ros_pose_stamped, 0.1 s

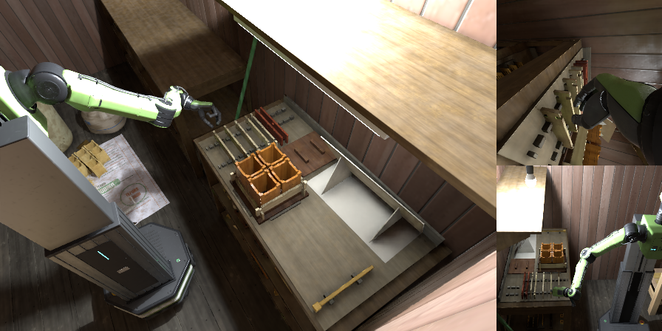R 157 -636 97, -79 -10 -61, 10 -99 3, 15, tips 15 32 124, 24 62 125, 6 62 125, -10 40 66. Base. Camera -822 -415 1054, 57 -21 -80, -44 -89 -8
pose: {position: {x: 0.1575, y: -0.6363, z: 0.0971}, orientation: {x: 0.895, y: 0.041, z: -0.442, w: 0.035}}
gripper: {position: 0.0146}
thumb: {thumb_x: 0.0152, thumb_y: 0.0320, thumb_z: 0.1239}
index: {index_x: 0.0240, index_y: 0.0615, index_z: 0.1250}
middle: {middle_x: 0.0062, middle_y: 0.0618, middle_z: 0.1252}
ring: {ring_x: -0.0100, ring_y: 0.0402, ring_z: 0.0658}
base: {forward: 0.0000, left: 0.0000, turn_left: 0.000}

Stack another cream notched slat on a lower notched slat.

pose: {position: {x: 0.1548, y: -0.6311, z: 0.0897}, orientation: {x: 0.897, y: 0.038, z: -0.438, w: 0.031}}
gripper: {position: 0.0143}
thumb: {thumb_x: 0.0153, thumb_y: 0.0320, thumb_z: 0.1239}
index: {index_x: 0.0239, index_y: 0.0612, index_z: 0.1247}
ring: {ring_x: -0.0099, ring_y: 0.0402, ring_z: 0.0659}
